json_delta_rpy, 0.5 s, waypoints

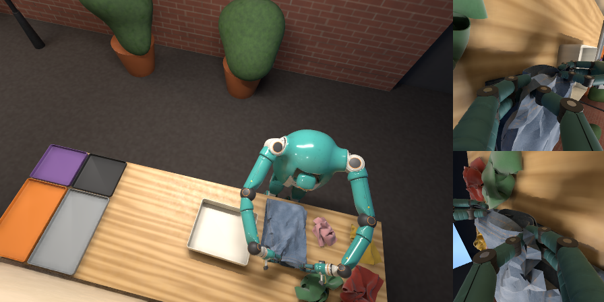R 604 -77 907, 1 71 -70, 15 -69 -70, 0, tips 0 -8 146, 12 3 147, -12 7 147. L 614 64 920, 4 -71 -70, -5 -71 71, 0, tips 0 8 146, 12 -5 146, -12 -8 147. Base. Camera 833 -421 2483, -48 -6 -87, -22 97 5

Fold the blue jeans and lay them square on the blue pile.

{"right": {"position": {"x": -4.5, "y": -4.7, "z": 27.1}, "rotation": {"roll": 0.0, "pitch": -0.7, "yaw": -1.3}, "thumb": {"thumb_x": 0.0, "thumb_y": 25.9, "thumb_z": -15.9}, "index": {"index_x": 0.0, "index_y": -20.9, "index_z": -11.6}, "middle": {"middle_x": 0.0, "middle_y": -22.2, "middle_z": -11.5}}, "left": {"position": {"x": -6.2, "y": 1.0, "z": 20.4}, "rotation": {"roll": 0.1, "pitch": -1.8, "yaw": 0.0}, "thumb": {"thumb_x": 0.0, "thumb_y": -28.3, "thumb_z": -17.7}, "index": {"index_x": 0.0, "index_y": 20.0, "index_z": -11.4}, "middle": {"middle_x": 0.0, "middle_y": 23.1, "middle_z": -12.5}}, "base": {"forward": -0.1, "left": 0.0, "turn_left": 0.0}}
